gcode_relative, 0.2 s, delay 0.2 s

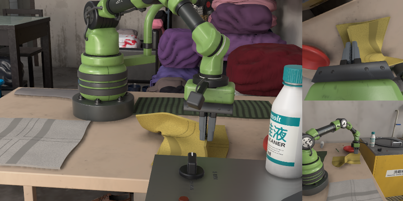R 425 -25 822, -1 -1 -100, -78 -62 1, 4. Camera 931 -595 1110, -74 61 -28, 64 77 1

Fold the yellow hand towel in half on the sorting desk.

G91 G1 X0.3 Y0.8 Z-1.8 A0.0 B0.0 C0.0 S0.0
